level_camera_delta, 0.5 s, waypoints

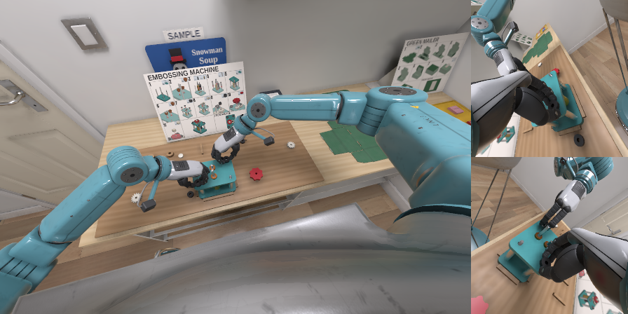R -33 488 302, -4 100 -1, -95 -4 -32, 18, tips 15 30 124, 24 63 125, 6 63 125. L -127 488 208, 4 100 3, -88 5 -48, 17, tips 16 -30 124, 24 -62 125, 6 -63 124. Base. Camera 624, 0 85 53, 100 0 0

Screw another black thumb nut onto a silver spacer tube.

R499501498499593501485t503511497i499493498m501494498 L501501500500593500485t502486496i498509497m500503499 B500500500
